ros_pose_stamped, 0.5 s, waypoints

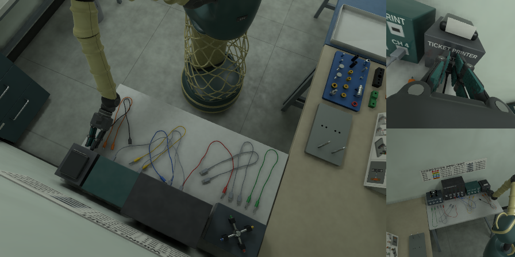R 547 -909 67, 68 -65 -33, -69 -72 0, 15. Base. Camera 983 -579 1175, -30 13 -95, 34 94 2
pose: {position: {x: 0.5470, y: -0.9094, z: 0.0672}, orientation: {x: 0.757, y: -0.306, z: 0.535, w: 0.216}}
gripper: {position: 0.0149}
base: {forward: 0.0000, left: 0.0000, turn_left: 0.000}

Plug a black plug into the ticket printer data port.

pose: {position: {x: 0.5524, y: -0.9126, z: 0.0690}, orientation: {x: 0.751, y: -0.306, z: 0.542, w: 0.220}}
gripper: {position: 0.0077}
base: {forward: 0.0001, left: 0.0001, turn_left: 0.001}
